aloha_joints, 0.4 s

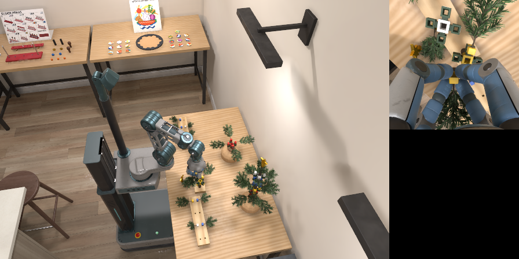R joints -6 42 -19 131 -1 69 42, 408 -112 173, 0 1 -100, 23 -97 -1, 13, tips 0 -16 157, 15 0 157, 0 16 157, -17 0 158. Torso joints 595. Base. Camera 303 -984 1665, 7 63 -77, 99 -12 -1
[-0.112, 0.738, -0.339, 2.283, -0.010, 1.205, 0.726, 0.08, 0.000, -0.016, 0.157, 0.015, 0.000, 0.157, 0.000, 0.016, 0.157, -0.017, 0.000, 0.158, 0.595, 0.000, 0.000, 0.000]

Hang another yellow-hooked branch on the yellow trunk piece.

[-0.071, 0.776, -0.244, 2.300, 0.002, 1.083, 0.847, 0.00, 0.000, -0.005, 0.152, 0.000, 0.000, 0.149, -0.002, 0.000, 0.149, 0.002, 0.000, 0.148, 0.595, 0.000, 0.000, 0.000]
